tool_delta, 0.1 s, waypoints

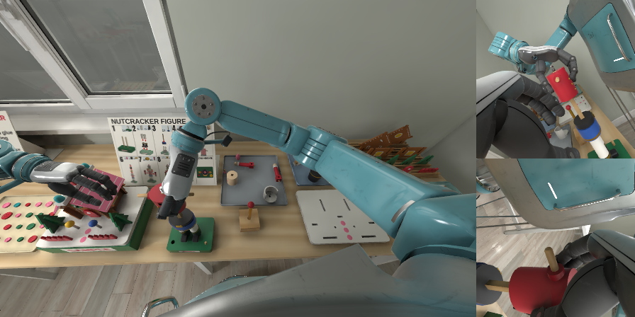R -161 339 177, -55 84 -1, 3 0 -100, 44, tips 15 16 124, 24 75 125, 7 74 125. L -342 363 193, 54 82 -19, -84 53 -11, 43, tips 15 -18 124, 24 -76 126, 7 -76 126. Base. Head -16 48. Camera 624, 0 74 67, 100 0 0

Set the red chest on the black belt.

R534501552500499500486t501521496i499490498m500489497 L500500500500499500499t500500500 B500499500 E503498
